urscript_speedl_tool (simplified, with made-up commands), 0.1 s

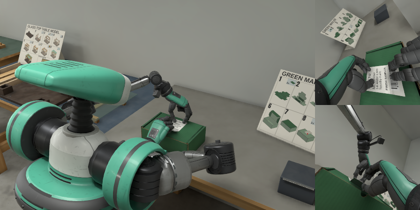R 28 719 1126, 54 40 74, 23 -92 32, 18, tips 16 29 124, 23 62 126, 6 62 125, -10 40 66, -21 39 60. L 83 735 1203, 1 100 0, -99 1 13, 26, tips 17 -27 123, 23 -67 124, 6 -69 124, -10 -41 63, -21 -40 57. Base. Camera 1629, -1 48 88, 100 2 0

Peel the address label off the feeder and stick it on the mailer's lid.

right: speedl(in_tool([0.000, 0.000, 0.000, 0.00, 0.00, 0.00]), a=5)
right: rq_move(220)
right: set_thumb([0.000, 0.000, 0.000])
right: set_index([0.000, 0.000, 0.000])
right: set_middle([0.000, 0.000, 0.000])
right: set_ring([0.000, 0.000, 0.000])
right: set_little([0.000, 0.000, 0.000])
left: speedl(in_tool([0.023, 0.014, 0.001, 0.00, 0.00, 0.00]), a=5)
left: rq_move(171)
left: set_thumb([0.002, 0.011, 0.003])
left: set_index([0.000, 0.000, 0.000])
left: set_middle([0.000, 0.000, 0.000])
left: set_ring([0.000, 0.000, 0.014])
left: set_little([0.000, 0.000, 0.000])
set_base([0.000, 0.000, 0.00])
